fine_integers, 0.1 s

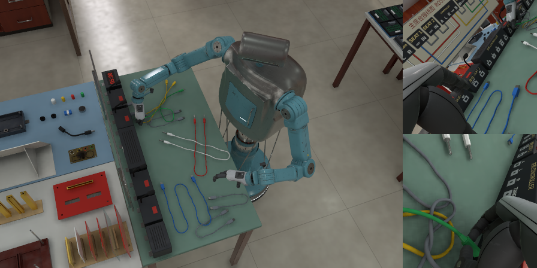R 508 -393 20, 12 -29 -95, 42 88 -21, 2, tips 18 34 106, 19 57 107, 7 45 62. L 422 254 183, 19 -23 -96, -61 73 -29, 96, tips 15 12 123, 21 -106 124, 4 -106 125. Base. Camera 1054 745 1795, -37 -40 -84, -78 62 4
50815,-39306,2040,6123,28778,-3843,161,1815,3404,10618,1853,5653,10741,656,4477,6233,42152,25441,18282,-10229,28309,-4264,9600,1514,1199,12309,2122,-10566,12424,410,-10620,12530,0,0,0

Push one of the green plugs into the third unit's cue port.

50815,-39299,2044,6123,28785,-3843,0,1842,3885,10380,1955,4948,10335,658,4407,6284,42136,25454,18272,-10228,28308,-4264,9600,1513,1198,12310,2122,-10566,12424,410,-10620,12530,13,-8,1
